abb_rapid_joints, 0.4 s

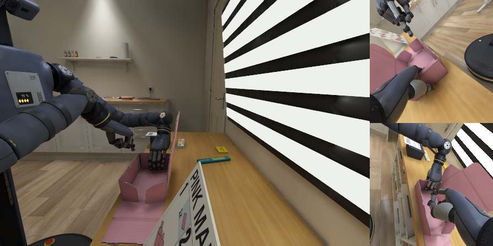R joints 53 37 -62 125 51 -77 29, 433 -40 134, -2 -1 -100, 67 74 -2, 0, tips 33 77 94, 29 110 121, 5 40 64, -10 37 59, -22 38 54. L joints 42 24 -37 75 77 -89 -73, 534 130 19, -1 0 -100, 20 98 0, 15, tips 17 -55 122, 22 -89 125, 5 -83 124, -11 -84 121, -27 -91 109. Torso joints 656. Base. Camera 653 -605 376, 1 98 -22, 100 -1 2
T_ROB_R: MoveAbsJ [52.7,37.1,-61.8,125.5,50.5,-77.1,28.8], vmax, fine, tool0;
T_ROB_R: g_MoveTo 0.0;
T_ROB_R: Set_thumb [33.0,77.5,94.2];
T_ROB_R: Set_index [28.7,109.8,121.3];
T_ROB_R: Set_middle [5.2,39.8,63.7];
T_ROB_R: Set_ring [-10.0,37.1,59.2];
T_ROB_R: Set_little [-22.1,37.5,54.4];
T_ROB_L: MoveAbsJ [41.8,24.3,-37.1,75.1,76.8,-89.2,-73.1], vmax, fine, tool0;
T_ROB_L: g_MoveTo 15.3;
T_ROB_L: Set_thumb [16.5,-55.3,122.1];
T_ROB_L: Set_index [22.0,-88.5,125.1];
T_ROB_L: Set_middle [4.6,-82.6,123.6];
T_ROB_L: Set_ring [-11.3,-83.5,120.9];
T_ROB_L: Set_little [-27.2,-90.7,108.7];
Set_torso [656.3];
Set_base [0.0,0.0,0.0];

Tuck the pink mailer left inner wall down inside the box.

T_ROB_R: MoveAbsJ [51.1,22.9,-67.4,123.0,32.3,-88.2,48.3], vmax, fine, tool0;
T_ROB_R: Set_thumb [33.1,78.4,94.9];
T_ROB_R: Set_index [28.9,109.5,120.8];
T_ROB_R: Set_middle [5.2,39.8,63.6];
T_ROB_R: Set_ring [-9.7,37.1,59.5];
T_ROB_R: Set_little [-21.8,37.7,54.9];
T_ROB_L: g_MoveTo 8.9;
T_ROB_L: Set_thumb [16.7,-57.3,121.4];
T_ROB_L: Set_index [21.0,-83.7,125.0];
T_ROB_L: Set_middle [5.7,-79.1,123.6];
T_ROB_L: Set_ring [-11.3,-83.7,120.9];
T_ROB_L: Set_little [-27.5,-92.4,108.5];
